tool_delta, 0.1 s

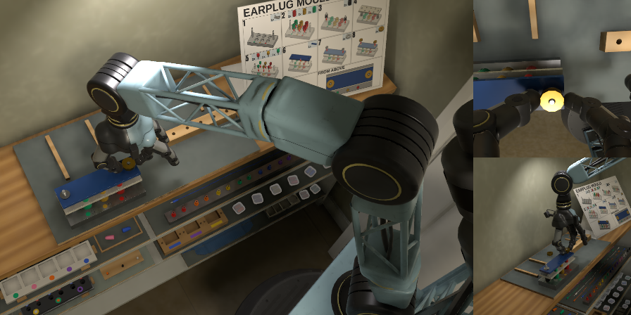R -117 999 550, 0 100 0, 90 0 43, 26, tips 0 -26 176, 30 95 176, 0 24 178, -30 95 177. Camera 1108, 11 86 50, 99 -12 0

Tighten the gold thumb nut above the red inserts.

R500500500500500500507t500496500i500506497m500505500r500506497
